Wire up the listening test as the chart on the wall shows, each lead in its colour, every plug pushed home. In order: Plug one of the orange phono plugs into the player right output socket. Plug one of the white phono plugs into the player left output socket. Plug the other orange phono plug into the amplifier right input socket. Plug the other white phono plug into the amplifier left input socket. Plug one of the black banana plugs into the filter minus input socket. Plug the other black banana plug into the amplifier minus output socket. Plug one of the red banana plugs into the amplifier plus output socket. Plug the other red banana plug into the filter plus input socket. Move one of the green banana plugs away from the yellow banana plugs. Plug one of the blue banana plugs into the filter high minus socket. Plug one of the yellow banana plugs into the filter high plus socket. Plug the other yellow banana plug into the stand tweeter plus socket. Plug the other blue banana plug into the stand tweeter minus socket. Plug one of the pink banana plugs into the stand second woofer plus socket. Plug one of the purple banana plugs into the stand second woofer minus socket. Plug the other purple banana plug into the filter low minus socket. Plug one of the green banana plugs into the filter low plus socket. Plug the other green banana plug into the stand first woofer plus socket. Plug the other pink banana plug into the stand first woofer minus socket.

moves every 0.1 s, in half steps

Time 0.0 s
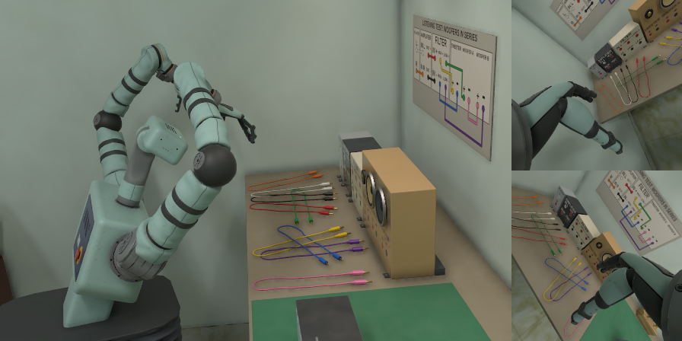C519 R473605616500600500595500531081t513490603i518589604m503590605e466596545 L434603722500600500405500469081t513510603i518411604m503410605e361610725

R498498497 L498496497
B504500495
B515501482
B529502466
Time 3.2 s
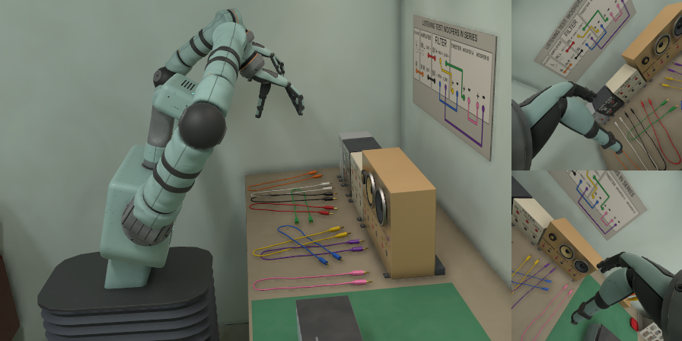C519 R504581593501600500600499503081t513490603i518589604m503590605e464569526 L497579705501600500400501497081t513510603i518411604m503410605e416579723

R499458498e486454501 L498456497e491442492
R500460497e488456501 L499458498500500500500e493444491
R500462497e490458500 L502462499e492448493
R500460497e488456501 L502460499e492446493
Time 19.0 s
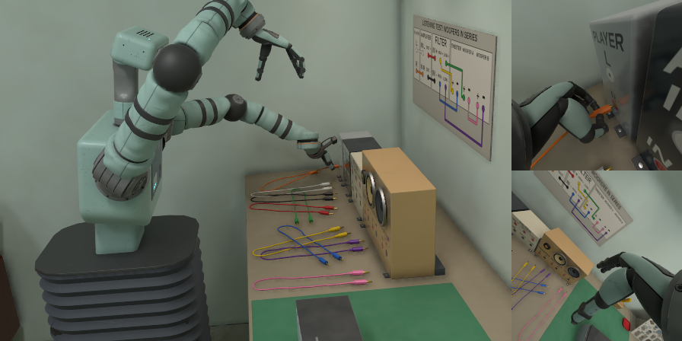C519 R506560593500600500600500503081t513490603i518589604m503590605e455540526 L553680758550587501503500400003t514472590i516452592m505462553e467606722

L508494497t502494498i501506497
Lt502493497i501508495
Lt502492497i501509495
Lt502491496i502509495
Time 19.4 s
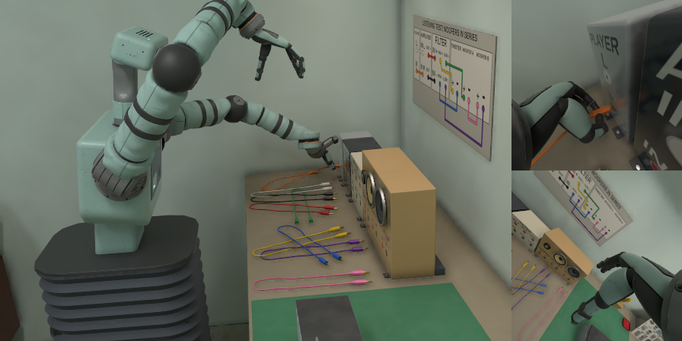C519 R505560593500600500600500503081t513490603i518589604m503590605e455540526 L554679758550586501503500400002t514472589i515452591m505462553e468607721

Lt502490495i502510494
Lt503487493i503513492
L502498496501498494500t503482490i503517488
L503498495501498489500t504482490i503518487
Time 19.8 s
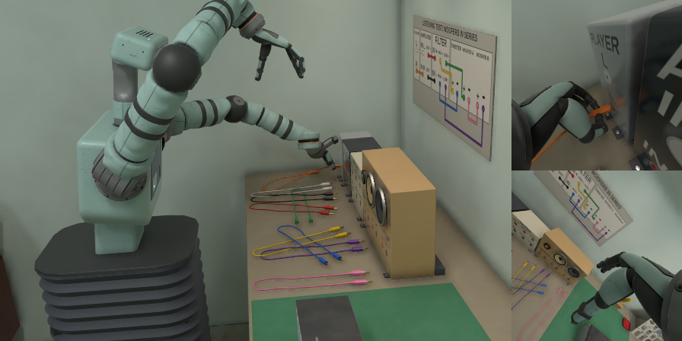C519 R505560593500600500600500503081t513490603i518589604m503590605e455540526 L554680758552586502504500400002t514471589i516453591m505462553e468607721

L506498495501498492500t504481489i504518487
L509498493
L514496492
L517496492
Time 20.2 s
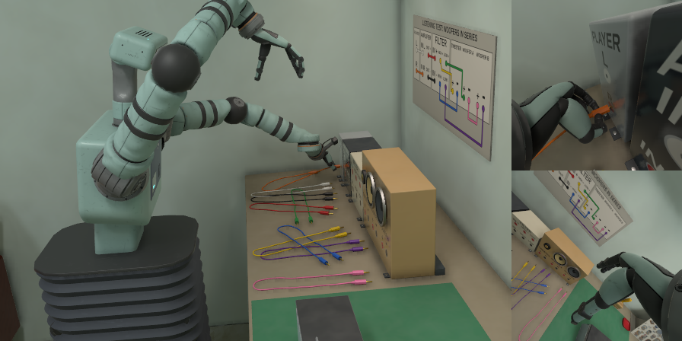C519 R505559593500600500600500503081t513490603i518589604m503590605e456540526 L555680758555584503505500400001t513471589i515452591m505462553e468608720

L517494492
L515496493
L512496493
L512496493
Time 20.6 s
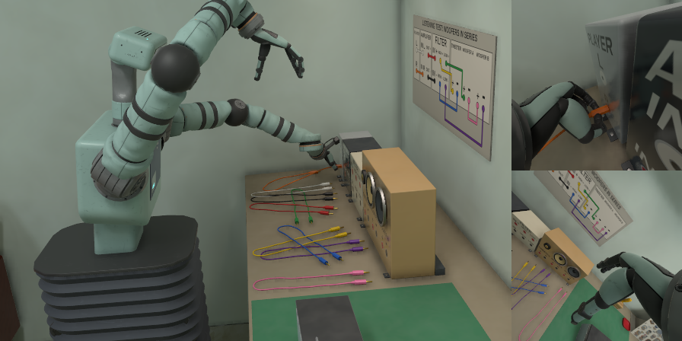C519 R505559593500600500600500503081t513490603i518589604m503590605e456540527 L556680758555584503505500400001t513471589i515452591m505462553e469610719

hold
hold
L505496496t503486493i503515491
L498496497t501495498i501506498
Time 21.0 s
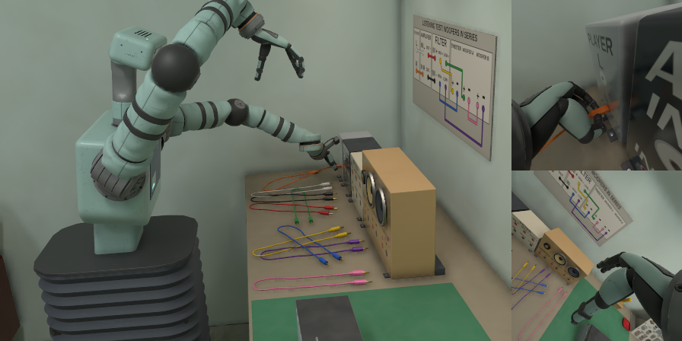C519 R505560593500600500600500503081t513490603i518589604m503590605e456541527 L556680758555583503505500400001t512471589i515452591m505462553e469609719

L496496498t500501500i500499500
L498494497t500501500
L495486497t500502500i500498500
L489472496t500503500i500499500
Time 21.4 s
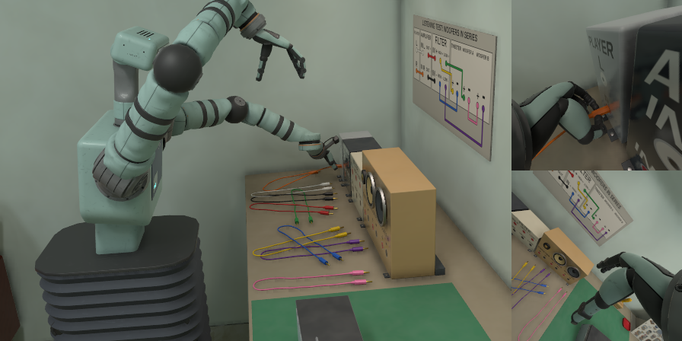C519 R506560593500600500600500502081t513490603i518589604m503590605e455540526 L556679757555584503505500400004t512472589i515450592m505462553e468607721

L477456490t500506500i499494499m500500501
L462450481500500503500t501504501i499494500m500501505e477440523
L445466469499498506500m500500505
L436488457t502500501m500500505
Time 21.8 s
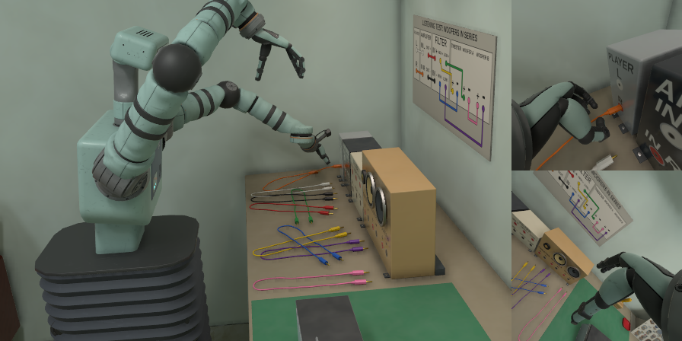C519 R506559593500600500600500503081t513490603i518589604m503590605e455540526 L548671754554584503505500400011t513477590i514445591m505463557e463595726

L433510451499496506500t501500501m500500505
L437526452
L449534461499498506500
L461538470
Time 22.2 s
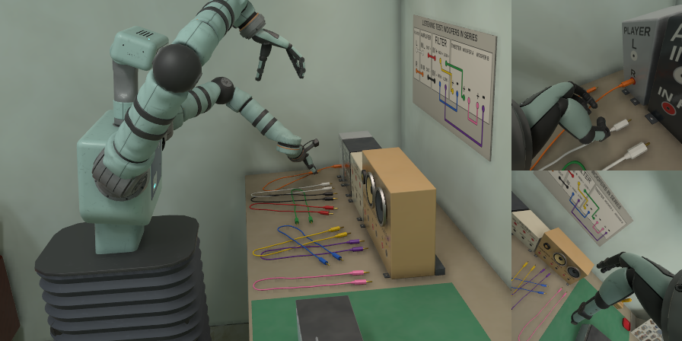C519 R506560593500600500600500503081t513490603i518589604m503590605e455540526 L534677744551586504507500400011t514477590i514444591m505463561e458592729

L478532482500498503500m500500501
L488524491
L495512497
hold
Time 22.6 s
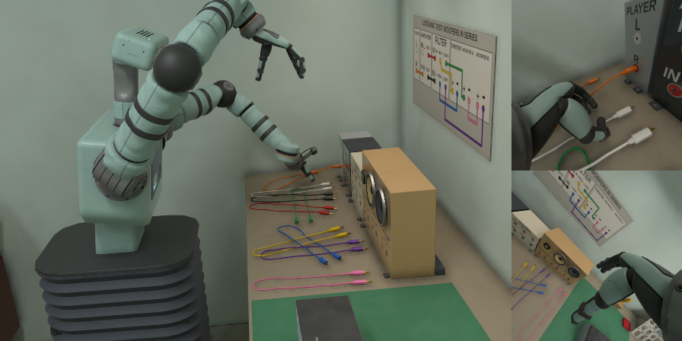C519 R506560593500600500600500503081t513490603i518589604m503590605e455540526 L532683742550587504508500400012t514477591i514444591m505463562e460595729

hold
hold
L507500499
L520504500
L530512499500502500500
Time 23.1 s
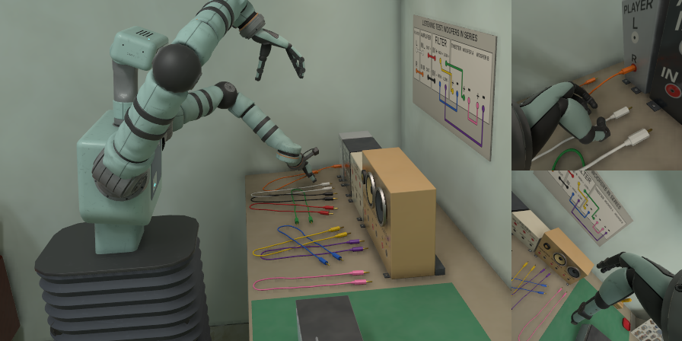C519 R505560593500600500600500503081t513490603i518589604m503590605e455540526 L534683742550587504508500400012t514477591i514444591m505463562e461597728

L536516500
L528520501
L517520499
L507516499
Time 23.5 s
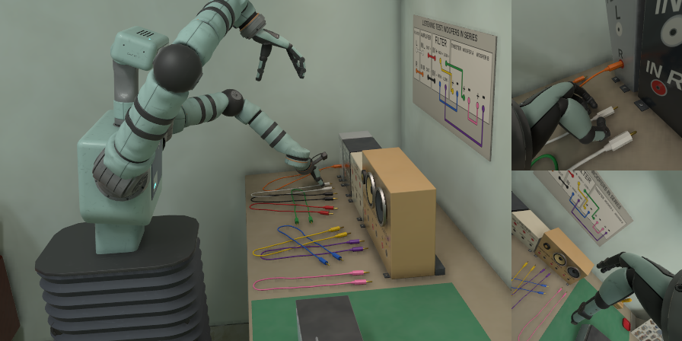C519 R506560593500600500600500503081t513490603i518589604m503590605e455540526 L541688743549587504508500400011t514477591i514444591m505463562e466603724

L502508499
L499502498
Lt501500500
hold
